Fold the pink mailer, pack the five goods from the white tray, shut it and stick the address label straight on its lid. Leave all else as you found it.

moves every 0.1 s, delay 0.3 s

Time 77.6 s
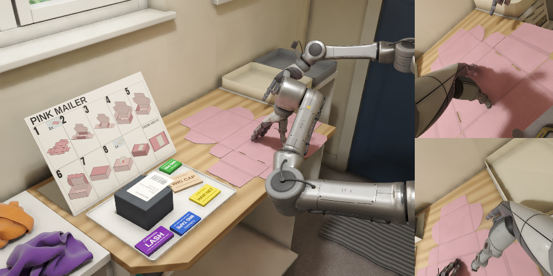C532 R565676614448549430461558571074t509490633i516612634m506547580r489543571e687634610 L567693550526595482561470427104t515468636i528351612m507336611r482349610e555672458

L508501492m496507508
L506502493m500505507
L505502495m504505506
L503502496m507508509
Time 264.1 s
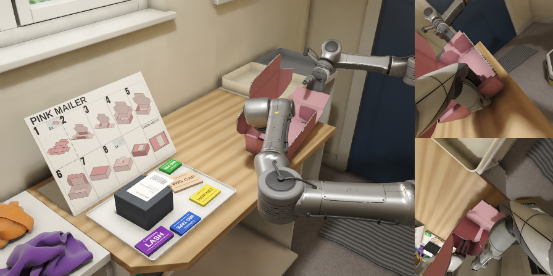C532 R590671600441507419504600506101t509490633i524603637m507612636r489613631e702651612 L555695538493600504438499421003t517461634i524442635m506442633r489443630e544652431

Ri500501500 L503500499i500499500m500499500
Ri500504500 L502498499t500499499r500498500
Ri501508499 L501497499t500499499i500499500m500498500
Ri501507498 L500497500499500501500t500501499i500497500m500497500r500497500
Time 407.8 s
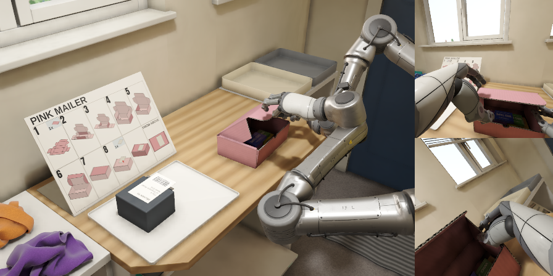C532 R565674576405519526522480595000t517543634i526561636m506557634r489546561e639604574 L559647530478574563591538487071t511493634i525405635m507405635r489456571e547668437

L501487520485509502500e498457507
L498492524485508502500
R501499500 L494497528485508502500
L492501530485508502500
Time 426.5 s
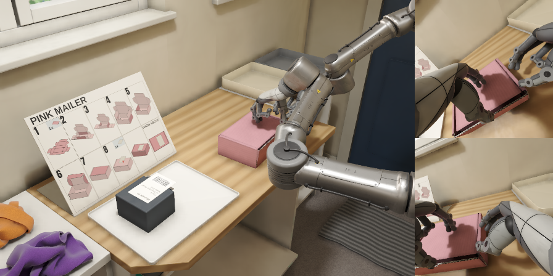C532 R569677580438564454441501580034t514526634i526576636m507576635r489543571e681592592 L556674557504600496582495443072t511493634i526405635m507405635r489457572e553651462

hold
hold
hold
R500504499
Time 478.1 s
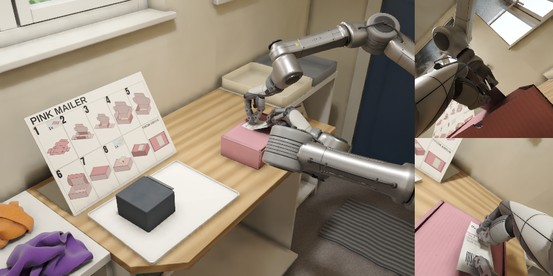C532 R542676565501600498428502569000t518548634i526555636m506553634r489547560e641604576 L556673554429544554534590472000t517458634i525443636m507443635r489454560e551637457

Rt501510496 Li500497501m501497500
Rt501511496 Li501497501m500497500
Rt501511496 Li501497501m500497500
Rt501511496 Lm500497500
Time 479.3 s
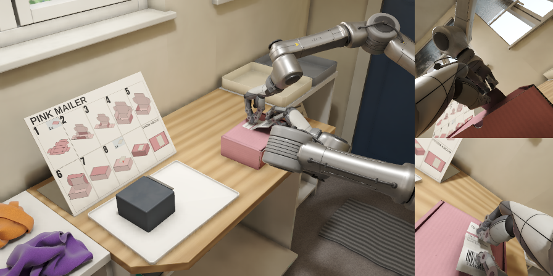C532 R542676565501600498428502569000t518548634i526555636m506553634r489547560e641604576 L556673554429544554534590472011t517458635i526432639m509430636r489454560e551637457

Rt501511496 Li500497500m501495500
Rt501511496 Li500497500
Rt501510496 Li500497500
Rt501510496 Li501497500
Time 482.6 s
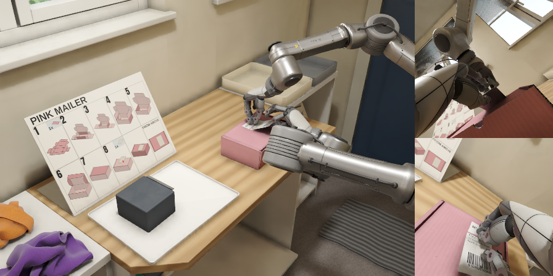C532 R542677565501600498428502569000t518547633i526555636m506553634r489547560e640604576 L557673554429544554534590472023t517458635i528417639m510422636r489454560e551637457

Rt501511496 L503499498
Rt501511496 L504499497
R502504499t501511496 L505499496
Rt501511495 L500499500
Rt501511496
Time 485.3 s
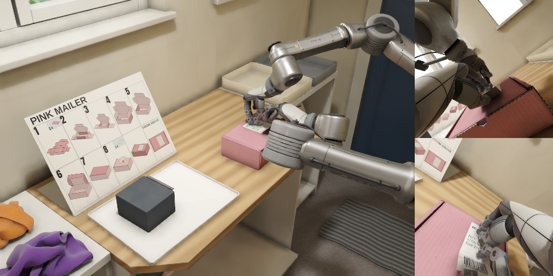C532 R542677565501600498428502569000t518547633i526554635m506552633r489547560e640604576 L557676554449577539560564452021t517457634i528417639m510423636r489454560e550629451

Rt501511496 L501499499496500495500e501492498
Rt501512496 L502498498497500496500
Rt501512496 L502498498497500496500
Rt501512496 L503497498497500496500
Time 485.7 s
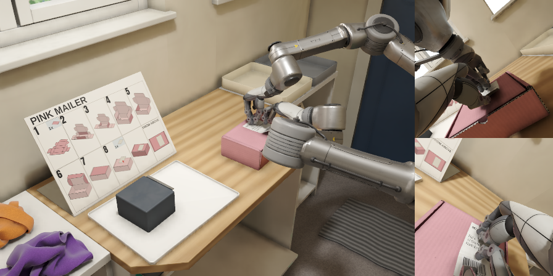C532 R542677565501600498428502569000t518547633i526554635m506552633r489547560e640604576 L557677553458585532567553448021t517457635i528417639m510423637r489454560e550626449

Rt501512495 L504497497497500496500i500499500
Rt501512495 L503499497497500496500i499497500m498497500
R501505500t501511495 L503499498497500497500i498497499m498497499
Rt501511495 L503498498498500498500i498497499m498497499
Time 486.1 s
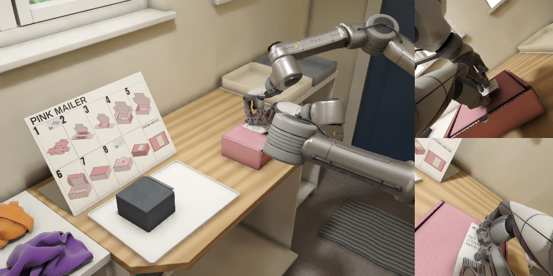C532 R542677564501600498428502569000t518547634i526554635m506552633r489547560e640604576 L558676552463588529570547446022t517458635i528417639m510422637r489454560e550624448

R501504500t501511496 L504498498498500498500i499497500m499497499
Rt501511496 L503499498i499497499m499498499
Rt501511496 Li499497500
Rt501512496
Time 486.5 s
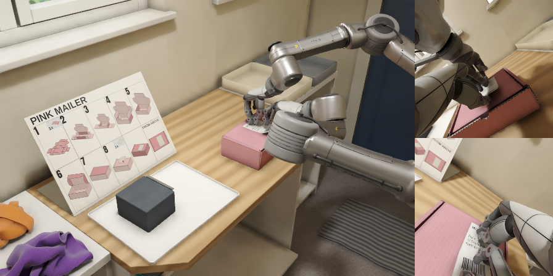C532 R542677565501600498428502569000t518547633i526554635m506552633r489547560e640604576 L560676551468591525572541444026t517458635i526413638m507418636r489454560e550623448

Rt501512496 Li500499499
Rt501512496 Li500498499
Rt501512496 Li500499499
Rt501512495 Lt500502500i500508499m500503500r500501502
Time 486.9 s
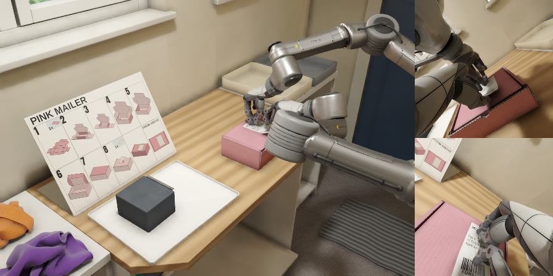C532 R542677565501600498428502569000t518547634i526554635m506552633r489547560e640604576 L560676551468591525572541444028t517458635i525410638m506417635r489454560e550622448

Rt501512495 L502497497t497521499i500511498r500502508
Rt501511495 L505493494t496524499i500505498m500499500
Rt501511496 L508488489t497522499i500496499m500494500r500501506
Rt501512496 L510484484t498513500i500493500m500492500r500501505
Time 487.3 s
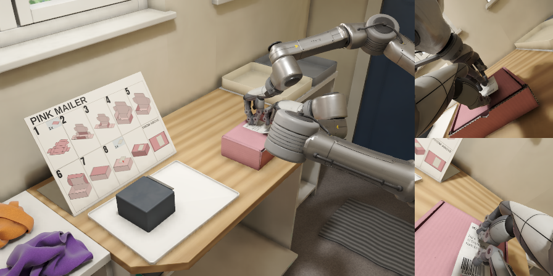C532 R542677565501600498427502569000t518547634i526554635m506552633r489547560e640604576 L561676550468591525572541444029t516464635i525417636m506419635r489455563e550622448

R501503500t501512496 L507482478t499506500e499485482
R501502499t501512496 L501481472500501500500
R501499499t501512495 L494482468
R502497499500501500500t501511495 L489483467499501500500
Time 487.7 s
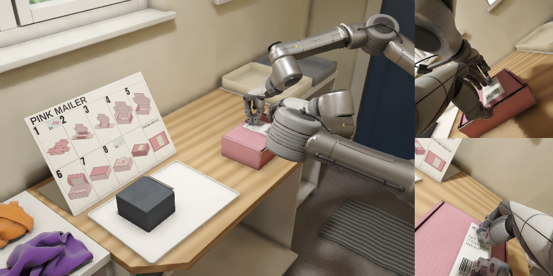C532 R542677565501600498427502569000t518547634i526554635m506552633r489547560e640605576 L564669544468591525572541444058t513486634i525412635m507412635r489457571e550617443

R504496498t501511495 L487485468499501500500e497491458
R507495497t501510496 L487486469500502500500
R509495497t501511496 L486488469
R510497497t501511496 L483490469
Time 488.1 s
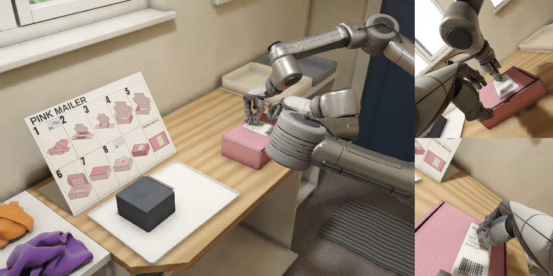C532 R542677564501600498428502569000t518548633i526555636m506552633r489547560e641604576 L560663530468591526571541442059t512487634i525412635m506411635r489457572e549613426

R510499497t501511496 L480492469499501499500e504498456
R509500496t501511496 L479494469
R508501496t501511496 L479494469
R508502497t501511496 L480494470
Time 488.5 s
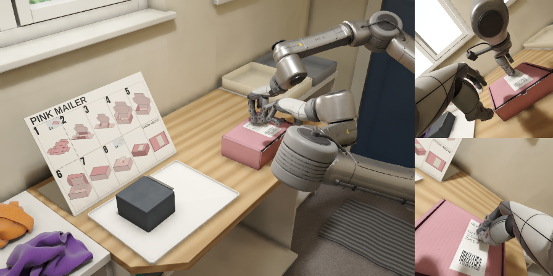C532 R546676563501600498428502569000t518548633i526555636m506552633r489547560e643602577 L553658517469591526570540441059t512487634i525412635m506411635r489457572e550612407

R506502499t501510496 L480493471500501501500
R504501499t501510496 L480493472
R503500499t501511496 L481493474e514500466
Rt501511496 L484494478
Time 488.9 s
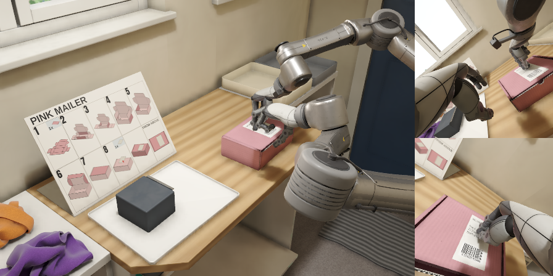C532 R549677562501600498428502569000t518548633i526555636m506552633r489547560e645601578 L543656504469591526569540440059t512487634i525412635m506411635r489457572e554613388

Rt501510496 L488496483500500500500
R501499501t501510496 L492497488
Rt501510496 L496498493
Rt501511496
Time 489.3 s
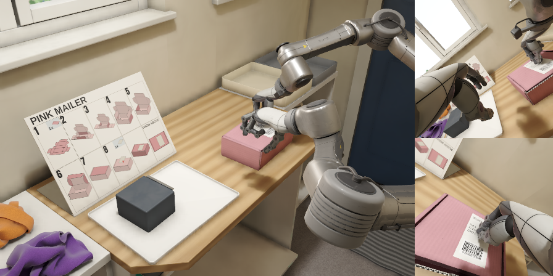C532 R549677561501600498428502569000t518548633i526555636m506552633r489547560e645601578 L536654494469591527569541440059t512487634i525412635m506411635r489457572e560614375

Rt501511496 L501499499
Rt501510496
Rt501510496 L502499500500501500500
Rt501510496
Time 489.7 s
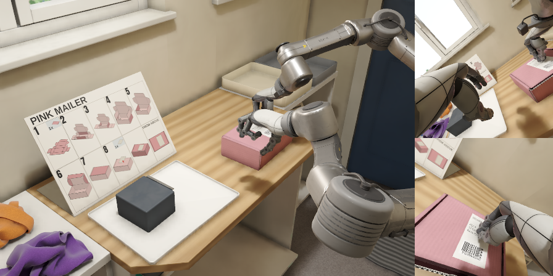C532 R549677562501600498428502569000t518548633i526555636m506552633r489547560e645601578 L535654492469591527569541440059t512487634i525412635m506411635r489457572e561614373

Rt501510496 L501499500500500500500
R502499501t501510496
Rt501511496
Rt501511496
Rt501510496
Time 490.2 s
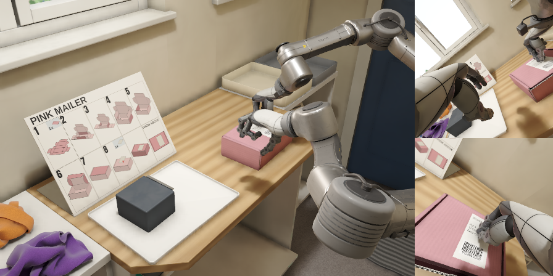C532 R549677561501600498428502569000t518548633i526555636m506552633r489547560e645601578 L535654492470591527568540439059t512487634i525412635m506411635r489457572e561614373

Rt501510496
Rt501510496
R501501500t501510496
R500502500t501510496
R501504500t501510496
R501504500t501511496
R502505500t501511496
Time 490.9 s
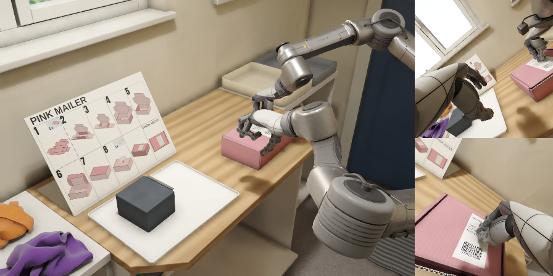C532 R549677562501600498428502569000t518548633i526555636m506552633r489547560e645601578 L535654492470591527568540439059t512487634i525412635m506411635r489457572e561614373

Rt501511496 L501499501
Rt501511496
Rt501511496
Rt501511496
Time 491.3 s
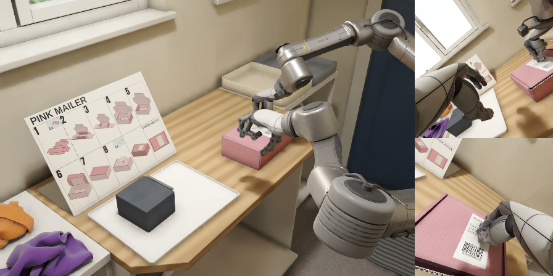C532 R549678562500600498428501569000t518547633i526555636m506552633r489547560e644601578 L535654492470591527568541439059t512487634i525412635m506411635r489457572e561614373

Rt501511496
R502504500t501511496
Rt501511496
Rt501511496
Rt501511496
Rt501511496
Rt501511496
Rt501511496
Rt501511496
R501500500500500500500t501511496
Rt501511496
R501500500500500499500t501511496
R502497500t501511496
R504495498t501511496
R507494496t501510496
R510496495t501510496
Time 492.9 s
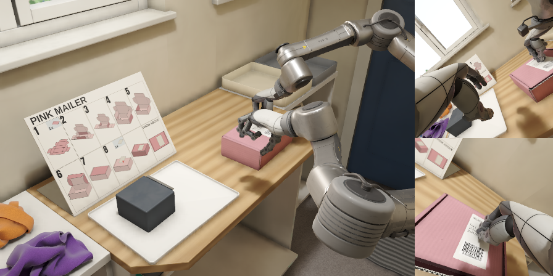C532 R549677562501600498428502570000t518548634i526555636m506552633r489547560e644601578 L535654492470591527568540439059t512487634i525412635m506411635r489457572e561614373

R512498494t501510496
R512500493t501510496
R511500494t501510496
R510501495t501510496
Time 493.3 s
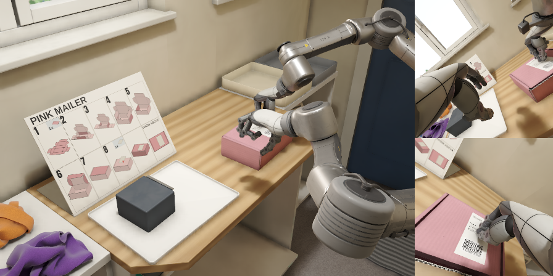C532 R552676560501600498428502569000t518548633i526556636m506553633r489547560e646599578 L535654492470591527568540439059t512487634i525412635m506411635r489457572e561614373

R509501495t501510496
R507501496t501510496
R505501497t501510496
R504501498t501510496
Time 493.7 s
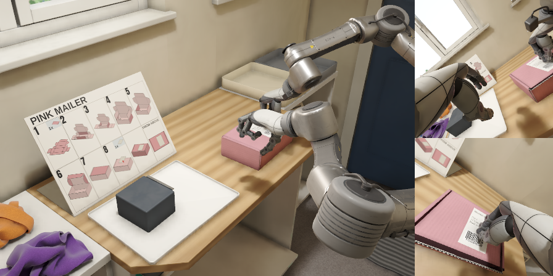C532 R556676557501600498428502570000t518548633i526556636m506553633r489547560e648598579 L535654492470591527568540439059t512487634i525412635m506411635r489457572e561614373

Rt501510496
Rt501510496
Rt501510496
Rt501510496
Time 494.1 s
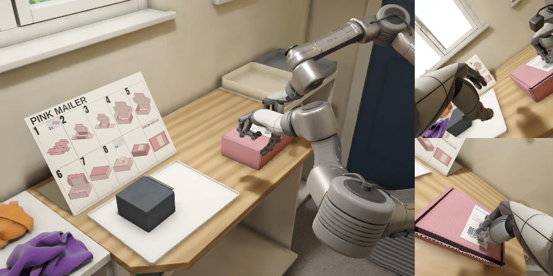C532 R557677556501600498428502570000t518548633i526556636m506553633r489547560e648598579 L535654492470591527568540439059t512487634i525412635m506411635r489457572e561614373

Rt501510496
R502502501t501510496
R501504501t501510496
R501505501t501510496
R501505501t501511496
Rt501511496
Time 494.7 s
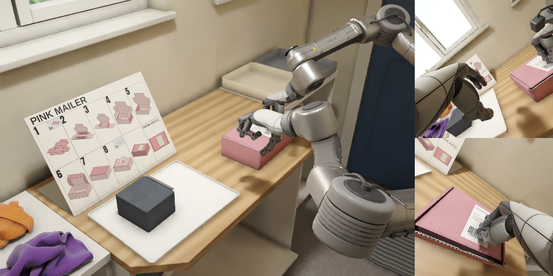C532 R557678556501600498428502570000t518548633i526555636m506553633r489547560e648598579 L535654492470591527568540439059t512487634i525412635m506411635r489457572e561614373

Rt501511496
Rt501511495
Rt501511495
Rt501511496
R502504500t501511496
Rt501511496
Rt501511496
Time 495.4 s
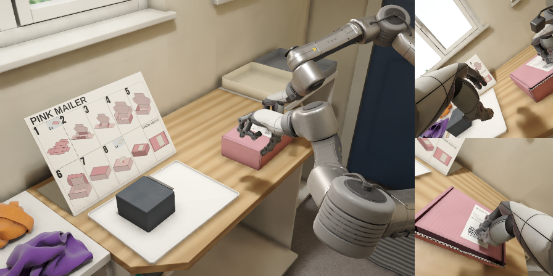C532 R557678556501600498428502570000t518547633i526554635m506552633r489547560e648598579 L535654492470591527568541439059t512487634i525412635m506411635r489457572e561614373

Rt501511496
Rt501511496
Rt501511496
Rt501511496
Rt501511496
Rt501511496
Rt501511496
Rt501511496
Rt501511496
Rt501511496
Rt501511496
R501497500t500508497i498496499m500501500r500499501
R502493500t497491501i502512502m501516503r500498504
R504487501t495471502i501530501m501533503r500497507
R506478501501499501500t494463501i501533500m501534501r500499506
R510471502502499502500t495471499i499525498m500523499r500499506
R517469505503499503500i498513498m500512499r500499505
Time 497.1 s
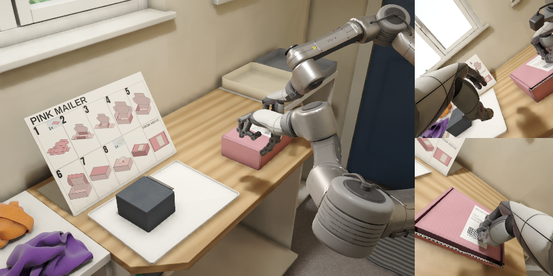C532 R558675556501600498428502570016t516536635i527568637m507570636r489544564e649597579 L534654492470591527568540439059t512487634i525412635m506411635r489457572e561614373

R523470508504498505500
R528472509504497505500r500500501
R532475511505497505500
R534479514505497505500
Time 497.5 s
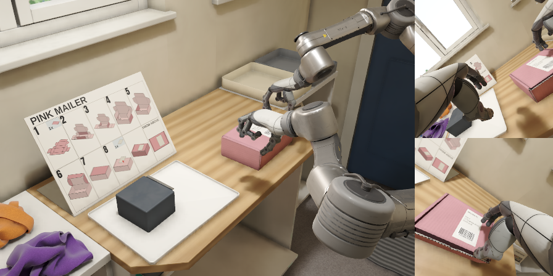C532 R564663559496600503427495568070t512508634i526594635m507594635r489543571e659590581 L535654492470591527568540439059t512487634i525412635m506411635r489457572e561614373

R535484515505498505500e540492511
R536487516504498505500
R537490516504497505500
R537491517505497504500
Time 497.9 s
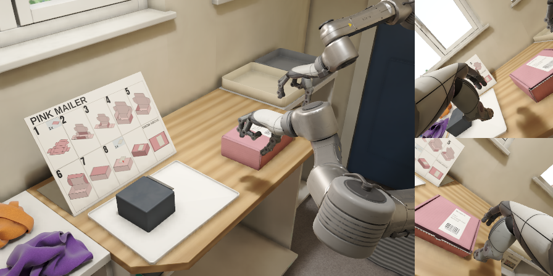C532 R577654565487599509425484564071t511507634i525595635m507595635r489543571e676585586 L535654492470591527568540439059t512487634i525412635m506411635r489457572e561614373

R535492515505498504500
R529492512504499504500e535503506
R523493509503499503500
R516496507502499501500
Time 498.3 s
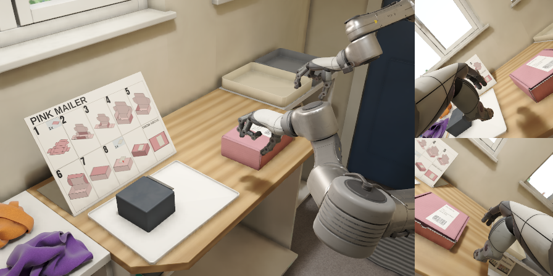C532 R592650572479597515424474559071t511507634i525595635m507595635r489543571e695586592 L535654492470591527568540439059t512487634i525412635m506411635r489457572e561614373

R510498504
R505499502500500500500
R502499500
hold
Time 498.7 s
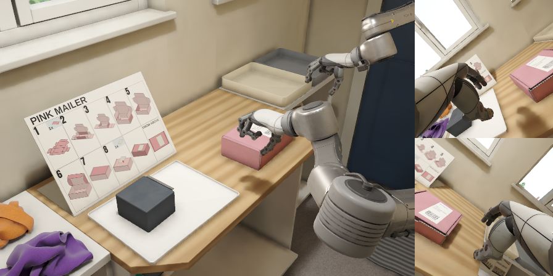C532 R599648575475595518424470557071t511507634i525595635m507595635r489543571e705588593 L535654492470591527568540439059t512487634i525412635m506411635r489457572e561614373

hold
hold
hold
hold
